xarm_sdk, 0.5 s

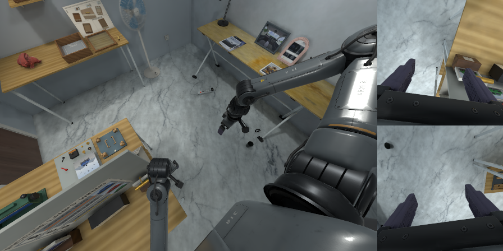R 297 -407 319, 0 0 -100, 0 100 0, 94. L 321 -1 289, 0 0 -100, 0 100 0, 94. Base. Camera 207 -41 980, 33 -28 -90, -65 -76 0
right.set_servo_cartesian([296.8, -406.8, 319.3, 180.0, 0.1, -180.0])
right.set_gripper_position(850)
left.set_servo_cartesian([320.7, -1.5, 289.0, -179.9, 0.1, -180.0])
left.set_gripper_position(850)
base.move(0.0, 0.0, 0.0)

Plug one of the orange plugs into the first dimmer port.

right.set_servo_cartesian([296.6, -405.8, 318.9, 180.0, 0.0, -180.0])
left.set_servo_cartesian([320.5, -0.4, 288.9, -179.9, 0.1, -180.0])
base.move(-3.8, 109.7, -0.8)
